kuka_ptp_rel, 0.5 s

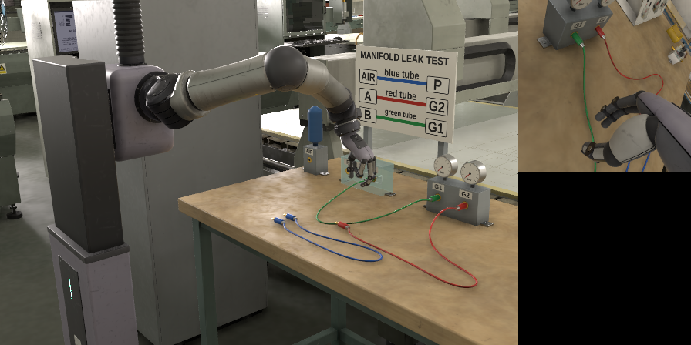R joints 131 61 32 103 83 75 -58, 474 -334 105, 1 27 -96, 10 -96 -27, 30, tips 13 18 105, 20 61 105, 6 61 105, -8 34 55. Torso joints 779. Base. Camera -588 -1392 569, 56 78 -29, 80 -59 -4

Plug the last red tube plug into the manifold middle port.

PTP_REL {A1 9.42, A2 37.71, A3 2.49, A4 16.57, A5 -27.39, A6 7.12, A7 -42.05}
